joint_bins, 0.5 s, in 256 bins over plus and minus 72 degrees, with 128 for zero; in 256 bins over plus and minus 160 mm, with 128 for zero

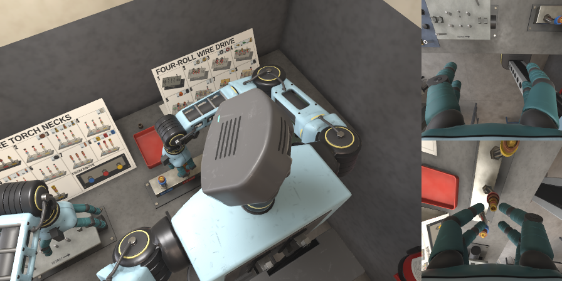R joints 79 9 -92 102 -102 89 78, 352 56 160, 0 0 -100, -96 -27 0, 23, tips 18 -19 131, 19 19 131, -19 19 131, -19 -19 131. L joints 63 125 -43 142 -62 92 -66, 244 375 333, 0 0 -100, 0 -100 0, 112, tips 19 66 131, 19 -66 131, -19 -66 131, -19 66 131. Torso joints 783. Base. Camera -88 165 1079, 45 -23 -86, -49 -87 -2

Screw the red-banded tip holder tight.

132 131 124 135 131 124 50 52 128 128 128 128 128 128 128 128 128 128 128 128 128 128 128 128 128 128 128 255 128 128 128 128 128 128 128 128 128 128 128 128 128 128 128 128
